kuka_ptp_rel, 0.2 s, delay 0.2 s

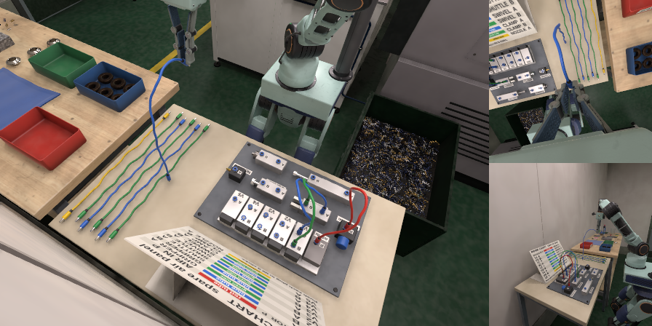R joints -39 43 -113 96 45 99 -71, 387 -191 1238, 9 0 -100, 1 -100 0, 11. Torso joints 380. Base. Camera 860 223 1651, -51 -25 -82, -49 87 4

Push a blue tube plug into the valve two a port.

PTP_REL {A1 -5.44, A2 -0.70, A3 -3.14, A4 5.42, A5 -0.11, A6 -1.66, A7 -3.43}
GRIP(0.0)
